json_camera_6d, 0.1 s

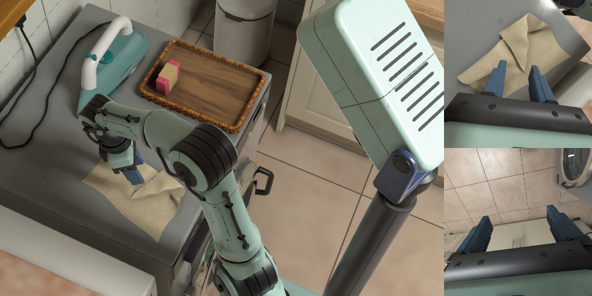R 452 18 1293, -5 52 85, -91 -38 17, 94. L -193 51 1438, 21 52 83, 10 83 -55, 40. Camera 1354, 5 -52 -85
{"right": {"position": [0.452, 0.018, 1.293], "rotation": [-0.414, 0.767, -0.491, -0.909, -0.380, 0.173], "gripper": 0.094}, "left": {"position": [-0.193, 0.051, 1.438], "rotation": [0.973, -0.197, -0.120, 0.100, 0.831, -0.547], "gripper": 0.040}}

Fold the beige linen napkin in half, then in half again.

{"right": {"position": [0.452, 0.018, 1.293], "rotation": [-0.414, 0.767, -0.491, -0.909, -0.380, 0.173], "gripper": 0.094}, "left": {"position": [-0.188, 0.050, 1.445], "rotation": [0.939, -0.343, -0.024, 0.250, 0.728, -0.638], "gripper": 0.040}}
